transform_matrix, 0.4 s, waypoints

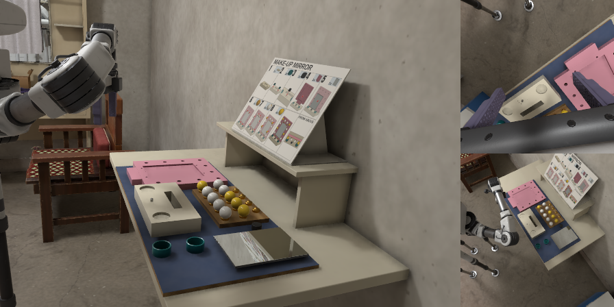R 463 172 258, 0 0 -100, 0 100 0, 110. Base. Camera 852 -920 501, -2 96 -28, 100 4 7
matrix: -1.000 0.000 0.001 0.463 0.000 1.000 0.002 0.172 -0.001 0.002 -1.000 0.258; gripper: 0.110
base: 0.000 0.000 0.000

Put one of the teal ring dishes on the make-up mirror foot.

matrix: -1.000 -0.005 0.002 0.511 -0.005 1.000 0.003 0.108 -0.002 0.003 -1.000 0.294; gripper: 0.070
